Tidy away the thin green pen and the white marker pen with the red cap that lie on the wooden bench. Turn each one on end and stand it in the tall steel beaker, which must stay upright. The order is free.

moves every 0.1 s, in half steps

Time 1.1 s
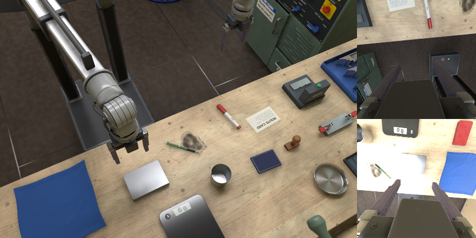C560 R465707340500600500411500455080e450644360 L551707452500600500411500455080e530644466

R498498501 L498498501500500500460
R487498511 L498498494497500497500
R470498528 L498496482492498495500
R446498551500502500500 L497496469487496492500
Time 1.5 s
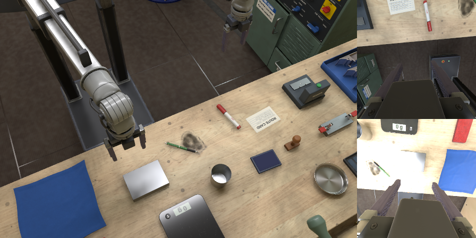C560 R462707343500600500411500455080e448644363 L551707450502600496411500454067e528644466

R428498571500504500500 L497494456481494490500
R417498581 L498490452478494487500
R415498584500502500500 L497488450477494485500
R418498585500504500500 L497486450477494485500
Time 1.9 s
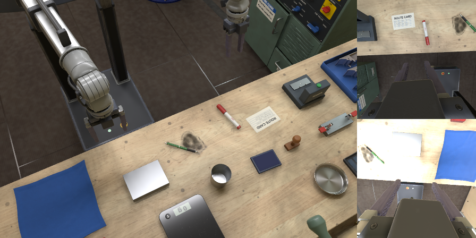C560 R445707360500600500410500457080e433644378 L551706440512598483413502450040e523644466

R420498584 L496484448477494485500
R420498584500504500500 L498480448476494487500
R420498586 L499478449476494487500
R422498590 L499476449477494485500
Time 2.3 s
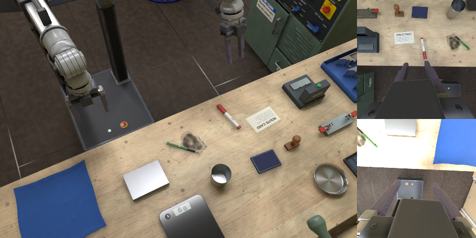C560 R429707377500600499409500459080e417644396 L550702430522592468416501446040e518644465

R424498589500502500500 L497474450477494485500
R424498589502504499500 L497472450478494487500
R424498589503504501500 L497470450476494487500
R429498585501504502500 L498468452478496487500
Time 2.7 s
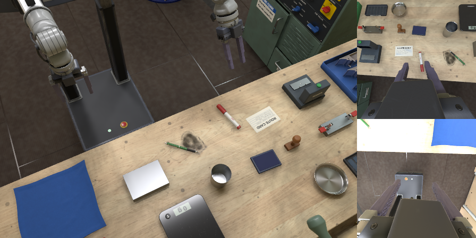C560 R414707395500600500408500461080e402644414 L550697419532584456418501442040e512644463

R434498583 L498468454478496487500
R445498571500502500500 L499470462483496489500
R458498555 L498476471487496492500
R474498535 L500484481492498495500
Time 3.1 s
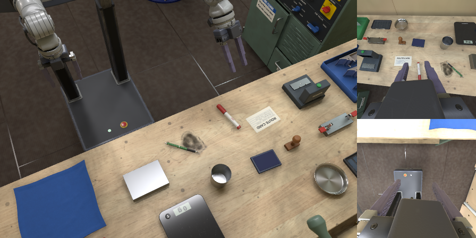C560 R405707407500600500407500462080e391644429 L550692413539577449420500440040e507644461

R488498515
L499496498
hold
R498498501500502500500
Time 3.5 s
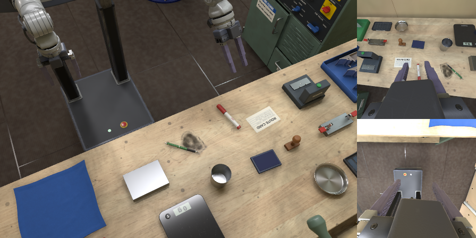C560 R403707409500600500407500462080e390644430 L550692412539575447420500440040e507644461

R498498501
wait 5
R500500500
R500504500 L500504500
R500514500e502514499 L500512500e500514500
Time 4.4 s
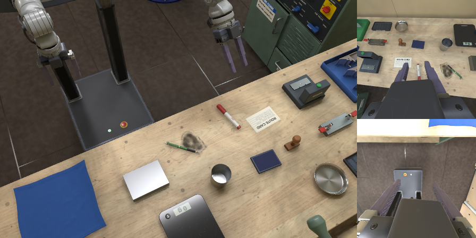C560 R403707409500600500407500463080e390645430 L550692412539575447420500440040e507645461

R498524501e500526500 L500524500e498526501
R498534501e500536500 L498532501e498536501
R500544500e499542498 L498542501e500542500
R500552500e501548497 L498552501e501548497
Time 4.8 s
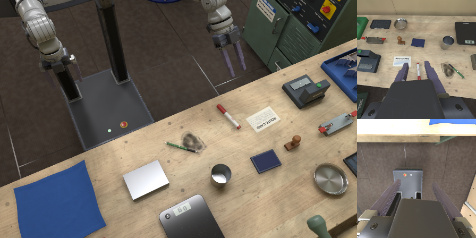C560 R403714409500600500407500463080e390651431 L550698412539575447420500440040e507651461

R500560500e501548497 L500560500e506548494
R498560501e499548498 L500558500e504548494
R499558498e501548497 L499552498e501548497
R499560498e501548497 L498552501e499548498
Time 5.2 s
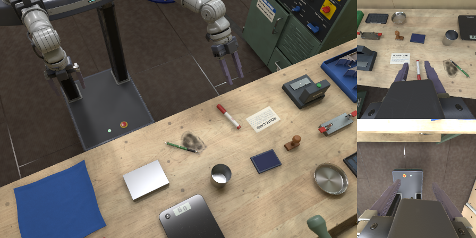C560 R403724409500600500407500463080e390661430 L550709412539577449420500440040e507661461

R500560500e502548499 L498552501e500548500
R498558501e500546500 L500552500e500546500
R498558501e500548500 L500552500e500548500
R498558501e500548500 L500550500e500548500
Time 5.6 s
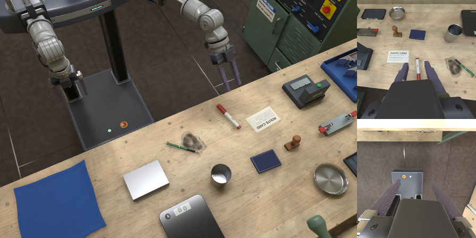C560 R403734409500600500407500463080e390671430 L550719412539577449420500440040e507671461

R500562500e502548499 L500554500e501548497
R500560500e502546499 L500554500e501546497
R500560500e502548499 L500552500e499548498
R500558500e500546500 L498550501e498546501
